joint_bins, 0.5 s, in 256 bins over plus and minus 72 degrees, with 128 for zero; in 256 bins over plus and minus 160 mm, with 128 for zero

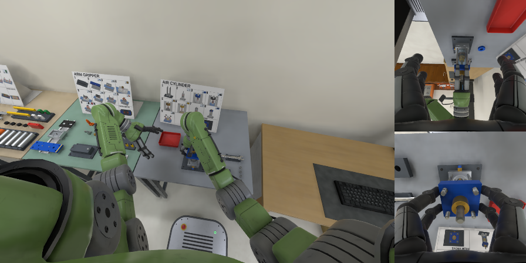R joints -37 10 34 69 121 146 68, 458 82 142, 0 0 -100, 0 100 0, 66, tips 18 -40 147, 18 41 147, -18 41 147, -18 -42 147. L joints 34 -12 81 31 142 165 -96, 449 281 201, 0 -65 -76, 100 0 0, 126, tips 18 74 147, 18 -74 147, -18 -74 147, -18 74 147. Torso joints 809. Base. Camera 106 13 826, 58 8 -81, 14 -99 0

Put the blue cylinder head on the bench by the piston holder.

128 128 129 128 127 129 127 96 128 139 126 128 110 124 128 109 123 128 147 124 128 128 128 128 128 128 128 255 128 128 128 128 128 128 128 128 128 128 128 128 128 128 128 128
